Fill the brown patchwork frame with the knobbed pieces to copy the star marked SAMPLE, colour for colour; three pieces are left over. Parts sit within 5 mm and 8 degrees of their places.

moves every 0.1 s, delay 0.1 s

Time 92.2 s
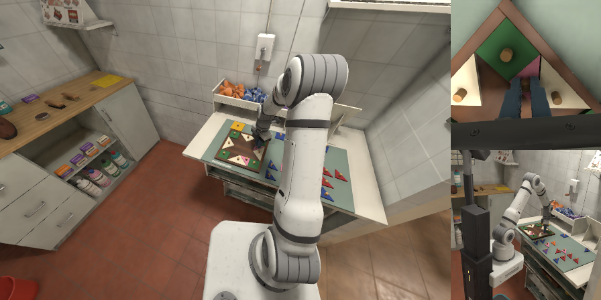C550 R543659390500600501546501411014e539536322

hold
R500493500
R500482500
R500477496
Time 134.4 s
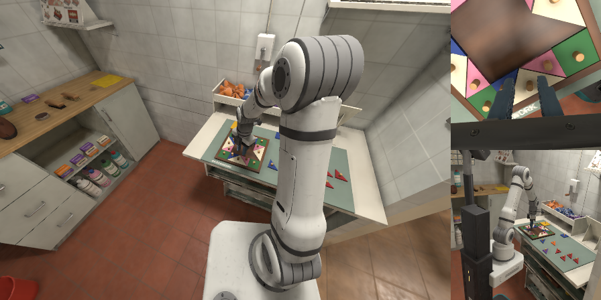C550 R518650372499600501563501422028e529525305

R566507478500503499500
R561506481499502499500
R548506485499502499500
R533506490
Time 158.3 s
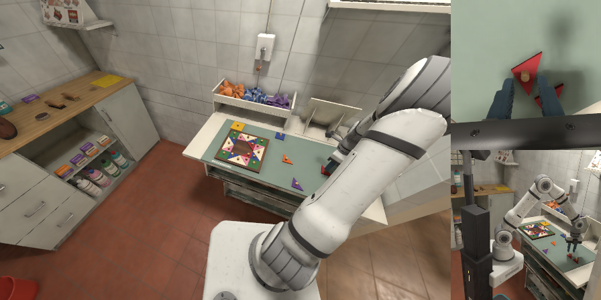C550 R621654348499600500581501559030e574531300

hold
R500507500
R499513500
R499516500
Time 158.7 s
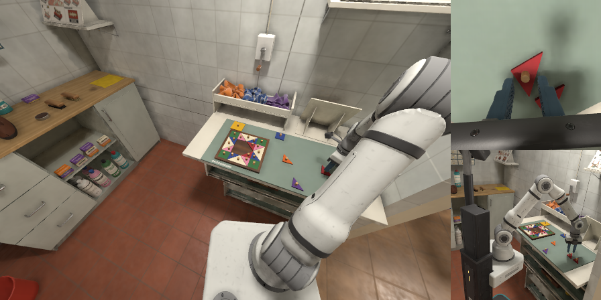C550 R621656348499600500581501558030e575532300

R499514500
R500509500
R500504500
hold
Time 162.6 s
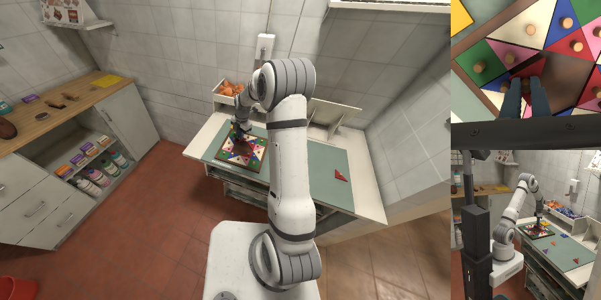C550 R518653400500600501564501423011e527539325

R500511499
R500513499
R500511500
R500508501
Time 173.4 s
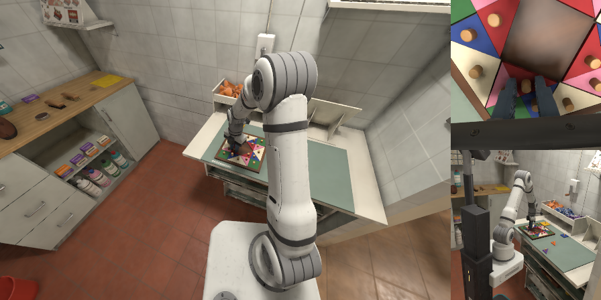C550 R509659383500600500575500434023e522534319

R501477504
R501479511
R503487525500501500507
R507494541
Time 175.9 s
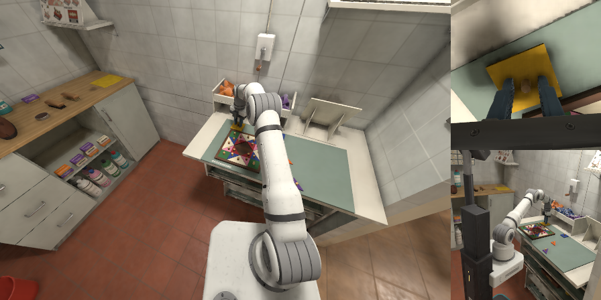C550 R518661437500600500572500431030e526571350

R500499500500500500471
hold
hold
hold
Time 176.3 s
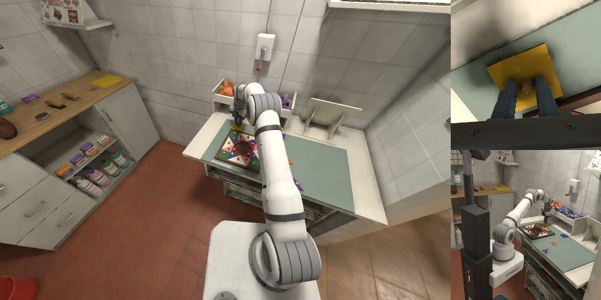C550 R518661437500600500572500431018e526571350

hold
hold
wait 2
R500483500
R500467499
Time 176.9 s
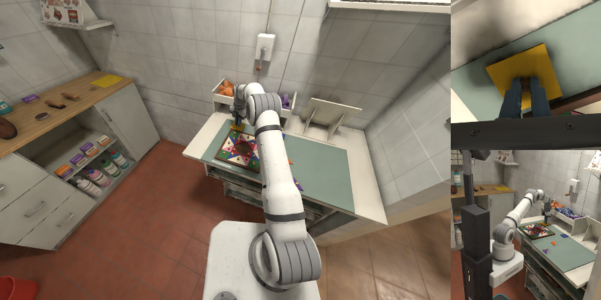C550 R518661437500600500572500431011e526571350

R501465493501497500500
R502476484500492500500
R503487469500485500500
R504494453500478500500
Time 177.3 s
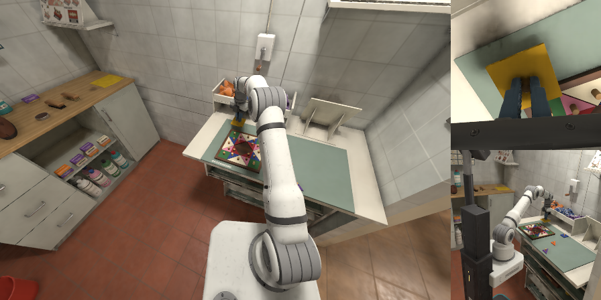C550 R518649434500600501576501435011e527562345

R505498439500471500500
R506501432499467500500
R506504433499468500500
R505506439499471500500
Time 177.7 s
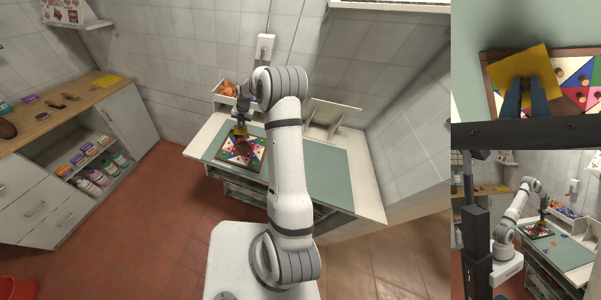C550 R520648414500600502593501464011e528543329

R504508453499477500500
R504509468499484500500
R503508483499492500500
R502505494
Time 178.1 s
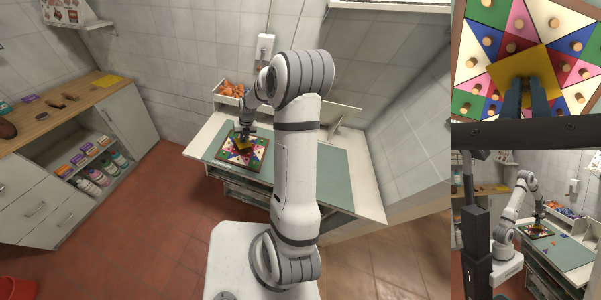C550 R521651390499600501600501504011e529533318

hold
R500501500
hold
hold
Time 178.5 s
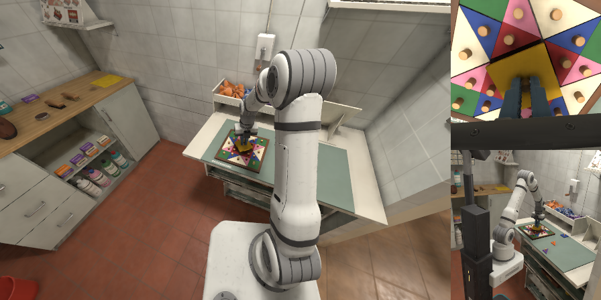C550 R522653388499600500600501506011e529533318

R501505500
R501511500
R501513500
R500512500
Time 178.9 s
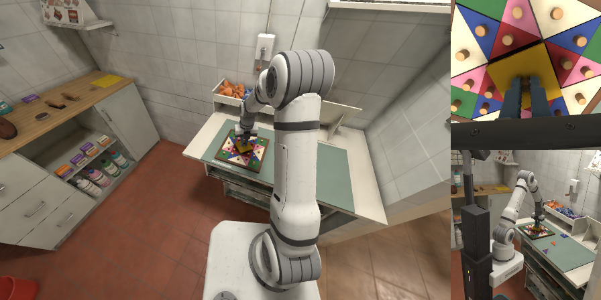C550 R522655388499600500600501506011e529534319

R500508499
R500505500
R500502500
R500501500
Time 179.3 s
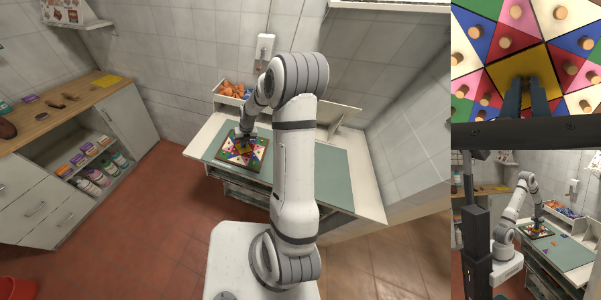C550 R522659388499600500600501506011e529535321

hold
hold
R500500500500499500514
R500500500500499500512
hold
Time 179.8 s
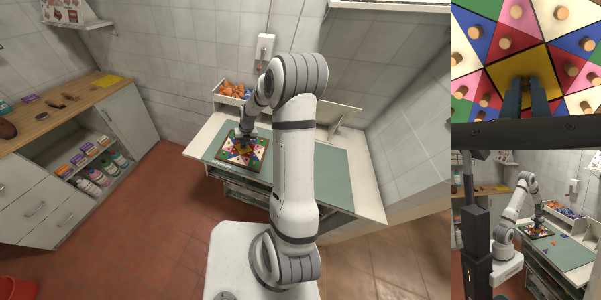C550 R522659388499600500600501507014e529536321

hold
R500486500
R501461500
R501442497
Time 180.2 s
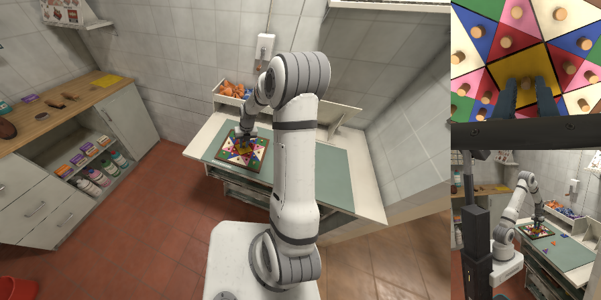C550 R522655388499600500600501507023e529535320

R500438493500501500500
R499443484500502500540
R500448471500503500540
R501453460499504500540
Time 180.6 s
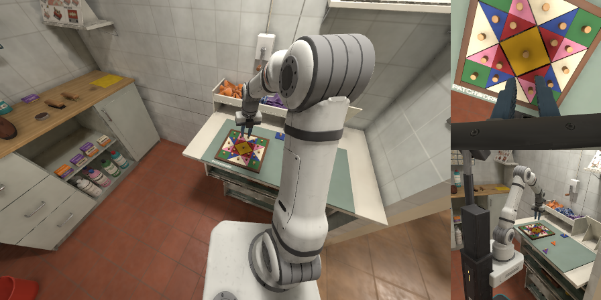C550 R522630383499600501600501505028e530525305

R502460454499504499540
R501468459499504499540
R500475471499503500540
R500484485499501500540
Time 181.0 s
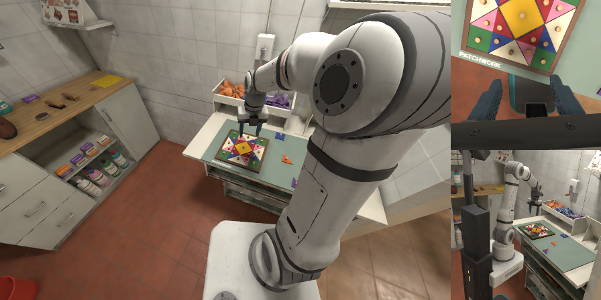C550 R522614366500600501600500499064e532517284

R500494494499500500540
R500499498500500500533
R500500500
hold
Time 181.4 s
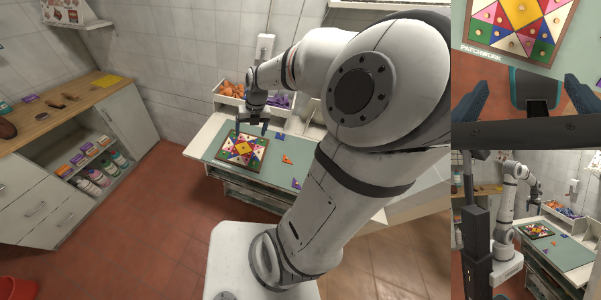C550 R522611363500600501600500498100e533516278

hold
hold
hold
hold
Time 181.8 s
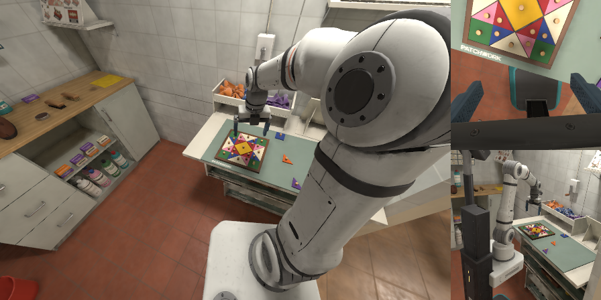C550 R522611364500600501600500498110e533516278

hold
hold
hold
hold
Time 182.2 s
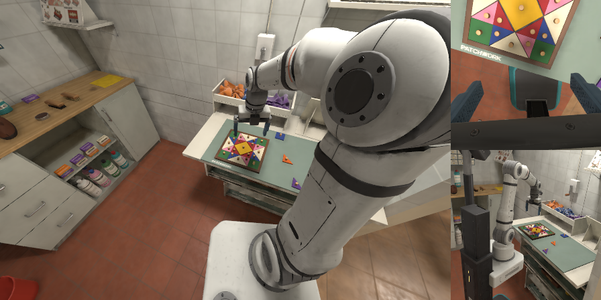C550 R522611364500600501600500498110e533516278

done
